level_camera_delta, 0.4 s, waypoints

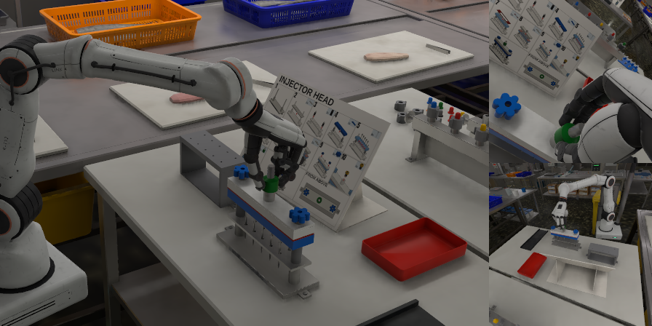R 83 745 1358, 0 100 1, 84 -1 55, 24, tips 21 44 176, 34 87 178, 8 90 177, -14 61 79, -31 59 72. Base. Camera 1811, 2 46 89, 100 -4 0

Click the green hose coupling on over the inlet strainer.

R500501501500527499485t501526492i498488496m500486494r499500500l501500500 B500500500
